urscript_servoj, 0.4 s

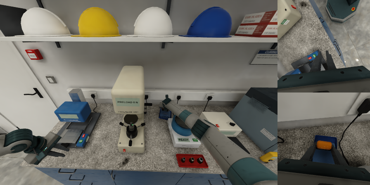R joints 59 16 -63 44 30 -56 52, 888 -266 930, 53 -17 -83, -31 -95 0, 61. L joints 38 94 -68 132 65 -52 -66, 390 462 1041, 24 -10 -96, -89 36 -26, 19. Torso joints 915. Camera 144 4 1659, 83 2 -56, 3 -100 0
servoj([1.0224, 0.2820, -1.1002, 0.7750, 0.5269, -0.9773, 0.9151]) # right
rq_move(133) # right
servoj([0.6667, 1.6449, -1.1882, 2.3043, 1.1322, -0.9017, -1.1528]) # left
rq_move(218) # left
set_torso([0.915])

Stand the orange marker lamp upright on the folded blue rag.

servoj([1.0117, 0.2375, -1.0989, 0.6747, 0.5181, -0.9093, 0.8988]) # right
rq_move(146) # right
